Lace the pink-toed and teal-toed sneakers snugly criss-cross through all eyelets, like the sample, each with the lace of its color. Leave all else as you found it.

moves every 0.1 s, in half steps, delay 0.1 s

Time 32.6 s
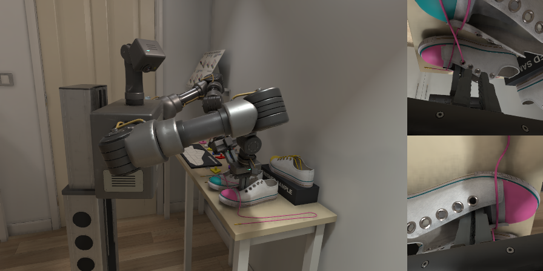C514 R543612484501599513407505463003e541520415 L538593504543578455586480547013e515515590

R502500487479508501500 L503488508
hold
hold
R500500500500500500500
hold
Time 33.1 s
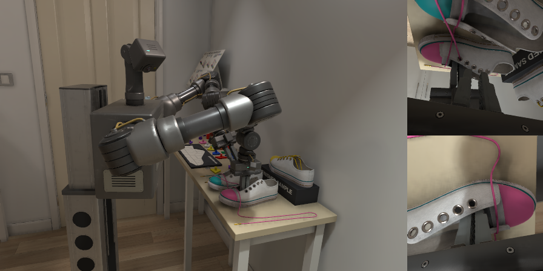C514 R544612482500600500405500468003e538518426 L538591506543579455586480547013e511513594

hold
R500500500500500500490 L499496503494492506500
R502498499497500499500 L496492506488480515500
R508492499485500494500 L492488513476460529500
R517486501473500490500 L489484517467446541500
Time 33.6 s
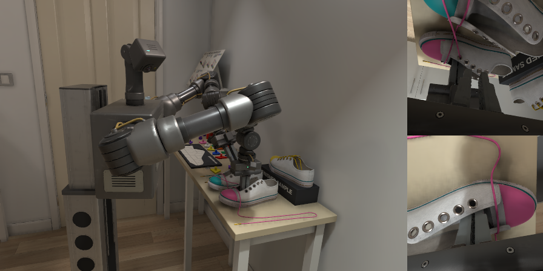C514 R544612482501600498405500468002e538517426 L537590507542579455583488555013e510513596

R527482506469498489500 L488480521464436548500e465490533
R535480511471494491500 L486480522463434553500e462488532
R541484514483490493500 L487480519465434552500
R543490515492486496500 L487480517467434553500
R543496515499486498500 L487480519468432555500
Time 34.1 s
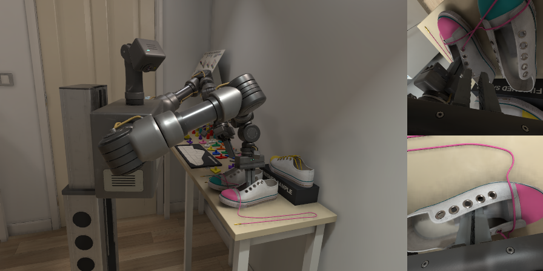C514 R552608484508597479407500463002e532514444 L534585511534580451538536585013e502511603

R546500516500490500500 L487480519468432555500
R546500518500500500500 L488480521471430556500e465496527
R545502521499510498500 L486480522473432556500e465494522
R546498522505514496500 L486480522473430558500e467496520
R548492522512510492500 L487480519476430559500
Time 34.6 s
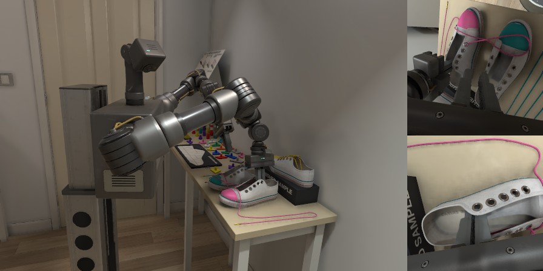C514 R562608488509597478407500462002e529517451 L531581516525581448467558574013e494511609

R547476514528500484500 L487480519476430559500
R546464503542490475500e535458380 L487480519480432558500
R549464483545484470500e536458352 L487480517480432560500
R549478464536482469500 L486478515482432559500
R545506445516486478500 L487480519484434558500
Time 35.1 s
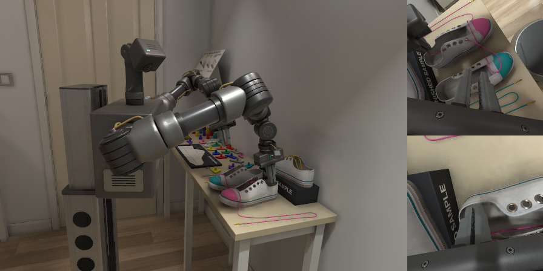C514 R574602489526597505411525461002e534513436 L528576521516581444411537527013e487511615

R537530435495492485500 L490482520486436558500
R529552429475496494500 L493488517488450546500e484500510
R526562428461496496500 L493492511493466530500
R534544421446490504500 L496494506496484514500
R541522414436486509500e491538592
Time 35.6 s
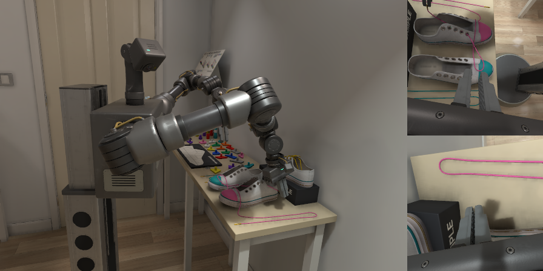C514 R583612473534594495417527452002e538516426 L526572525510581442401502485013e482512617

R531510435444486515500e489540586
R511516465462490517500
R491528499486494515500
R481536519505498513500
R481536524511500509500 L499500498
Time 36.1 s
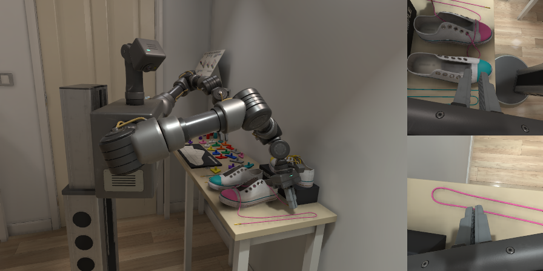C514 R586617463525591468420500439002e536524442 L526572525510581442401501484013e481512618

R490528514508500506510
R496516506
R500506500503500501500
R500500500
R500498500
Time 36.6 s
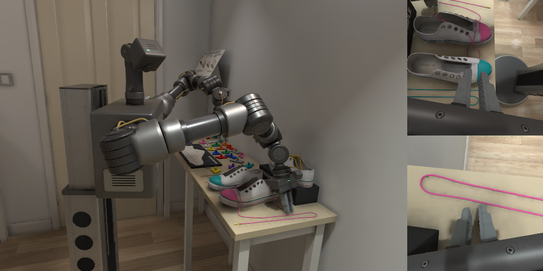C514 R585622466521594472420500439012e537528442 L526572525510581442401501484013e482512618

R498486501
R497470499500502500500
R483456493506516498500
R464456483513536495500
R439470470523566492500
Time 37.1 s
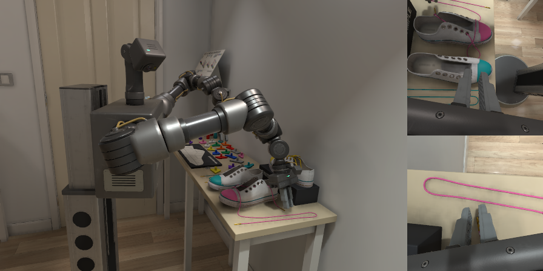C514 R583616465520594473417502445012e537524440 L526572525510581442401501484013e482512618

R419486460530588490500e511464397
R407498458533600491500e509474391
R402500455532602495500e508488387
R400502456529606499500e504490393
R402502455526608502500e499492397
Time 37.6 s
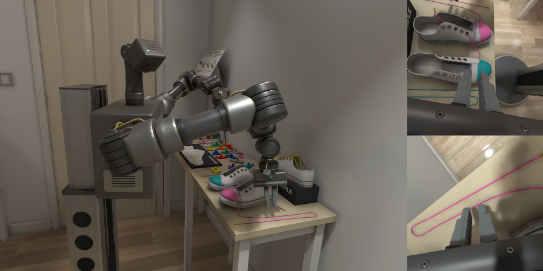C514 R563613456512598486403514517012e540518416 L526572525510581442401501484013e481513618

R403502457525608504500e496502402
R408502459522600507500e494514403
R428502468516580509500e493514424
R448502478511556507500
R473500488506530504500
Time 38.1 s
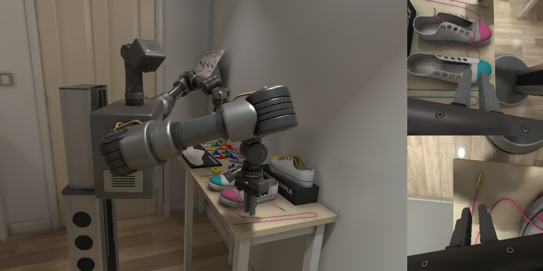C514 R543613446502600498444502583012e539518394 L526572525510581442401501484013e481513618

hold
hold
hold
R496510499
R494522500
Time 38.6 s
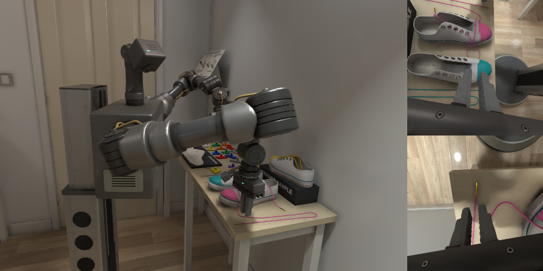C514 R540613445501600500451500587012e538519390 L526572525510581442401501484013e481513618

R489536499501498502500
R490542497
R493536498
R496522499
hold
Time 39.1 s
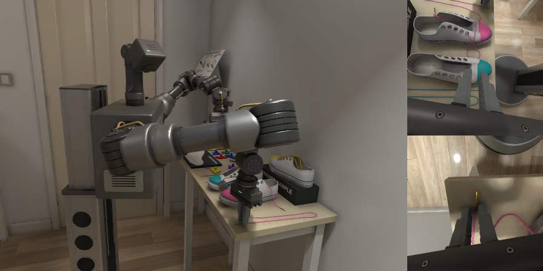C514 R538622445500600500450500587012e540525390 L526572525510581442401501484013e481513618

hold
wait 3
R500502500
hold
R500504500
hold
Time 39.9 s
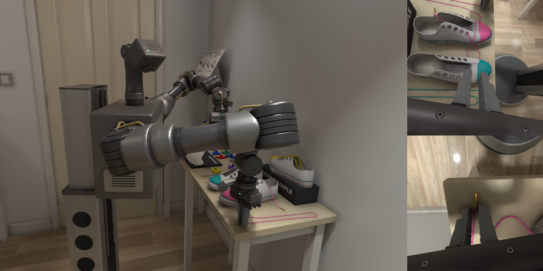C514 R538622445500600500450500587012e541526391 L526572525510581442401501484013e481513618

R500504500
hold
R500504500
hold
R499504498
R500500500
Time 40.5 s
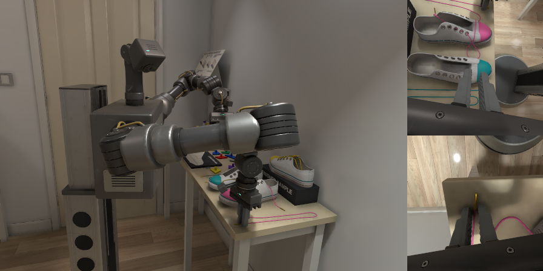C514 R538623445500600500450500587012e541527391 L526572525510581442401501484013e481513618

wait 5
R499500498
R499500498500502500500
hold
hold
R500502500
R500502500500500500488
hold
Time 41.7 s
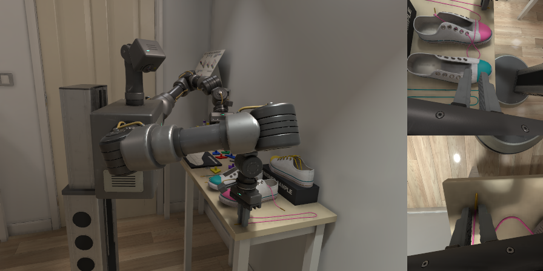C514 R538623445500600500451500587012e541527391 L526572525510581442401501484013e481513618

hold
R500504500
R500500500500498500500
R500492500500494500500
R500482500500488500500
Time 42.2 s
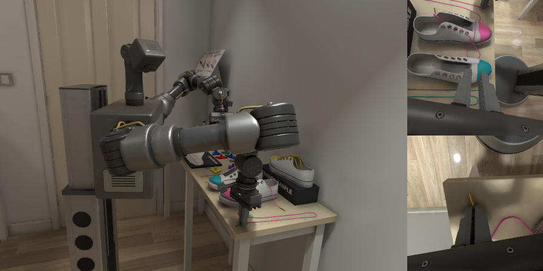C514 R538623445500600500451500587002e541527391 L526572525510581442401501484013e481513618

R500472500500480500500
R500476500500480500500
R500486500
hold
hold
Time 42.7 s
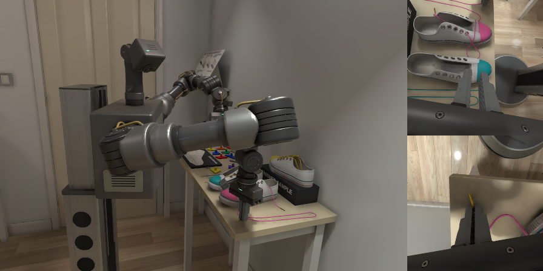C514 R538619445500600500440500580002e540523390 L526572525510581442401501484013e481513618

R500484500 L499500498
R500466500500498500500 L497500497500498500500
R503440501503484501500 L496500495
R506420500508466504500 L496500495501496502500
R513404502516440503500e462442452
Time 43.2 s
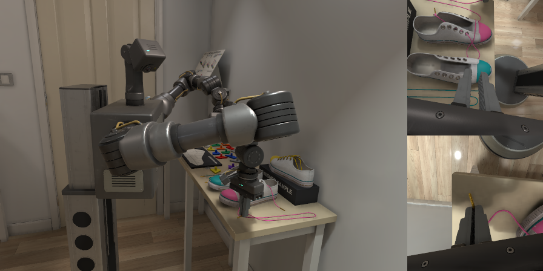C514 R539613445500600500438500578002e538519389 L526572524510581442401501483013e482513618

R517402501522420503500e459446442
R520402502525410500500e457452443
R520402504528408495500
R520402504528408490500
R520400504530406488500
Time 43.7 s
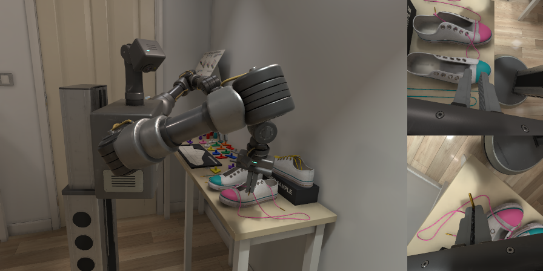C514 R543590445494599516404490526002e529507376 L525572524510581442402500482013e482512617

R522402501531408485500
R520404502532408483500e466468474
R520402502535410478500e465466478
R518396502536412475500
R515390501539416472500
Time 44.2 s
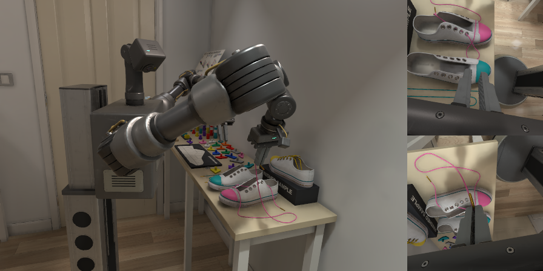C514 R547566446487593534413506451002e520500368 L525572524510581442402500482013e482512617

R511384501540418469500
R506380500543422466500
R504374501547424463500
R504374501548426460500
R506376500549430458500
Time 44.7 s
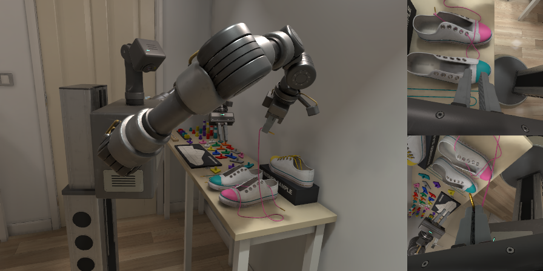C514 R550537446481582554468547418002e512493365 L525572524510581442402500482013e482512617

R506376500550434454500
R506374500553436450500
R506376500552440448500
R506378500552444447500
R504384501548454450500
